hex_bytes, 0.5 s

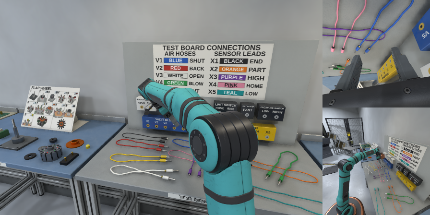R 67 396 916, 58 81 11, -17 0 98, 52. Base. Camera 563, 0 33 95, 100 1 0

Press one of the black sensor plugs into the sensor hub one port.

C02AE7937A0264DA549BD800800800
